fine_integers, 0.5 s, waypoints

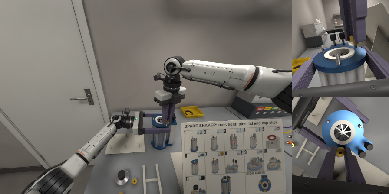R 516 -119 207, 0 0 -100, 45 -89 0, 20. L 552 -122 164, -4 -100 0, -100 4 0, 100. Base. Camera 161 -4 536, 87 -4 -48, -4 -100 0
51582,-11917,20677,-30559,-7202,-7,2036,55216,-12214,16403,11816,-12297,11793,10047,0,0,0

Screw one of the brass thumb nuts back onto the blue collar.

51574,-11947,19927,-30557,-7197,-2,1047,55231,-12204,16325,11831,-12301,11785,9054,-6,1,-5
